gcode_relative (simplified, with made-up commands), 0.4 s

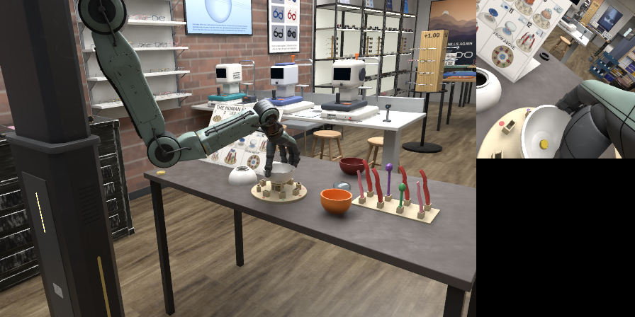R 556 -250 899, 1 4 -100, 100 0 1, 115, tips 20 -16 146, 27 121 150, 5 117 150, -16 116 145. Base. Camera -508 -893 1314, 75 59 -29, 61 -79 -4

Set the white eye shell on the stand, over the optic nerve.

G91 G1 X0.0 Y0.0 Z1.0
M100 (thumb) -0.2 -6.1 -1.8
M100 (index) 0.1 4.0 -1.0
M100 (middle) 0.0 3.8 0.0
M100 (ring) 0.0 2.2 0.0
